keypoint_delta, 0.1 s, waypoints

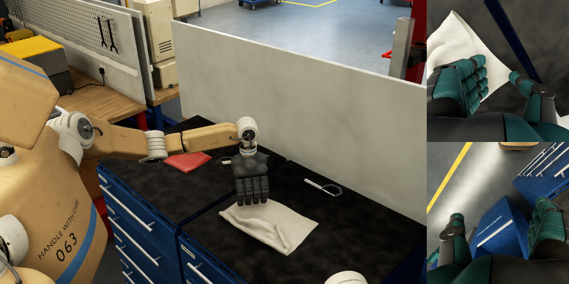R 169 822 420, 0 100 0, 7 0 100, 156, tips 0 -96 181, 43 93 184, 14 93 184, -14 93 184, -43 93 184. L 64 973 1236, 1 100 -1, -10 1 99, 50, tips 0 40 180, 43 -36 183, 14 -36 183, -14 -36 183, -43 -36 183. Camera 1001, -4 52 86, 100 7 0

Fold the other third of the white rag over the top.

R500500499500501500500500500 L501503498499499505500499496t500500500i500500500m500500500r500500500l500500500
